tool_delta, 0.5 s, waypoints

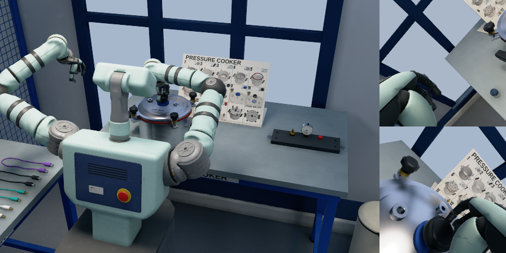R -122 882 1674, 1 100 -1, 42 0 91, 32, tips 14 10 91, 13 70 92, 6 38 53. L -474 782 1677, 0 100 -1, -29 -1 -96, 37, tips 13 -5 95, 13 -73 96, 6 -36 62. Base. Camera 1924, -1 52 85, 100 1 0

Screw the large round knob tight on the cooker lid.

R503502500499500373501t499499500i500500500m500499508 L499500500500500500499t500501500i500500500m500500499 B500500500
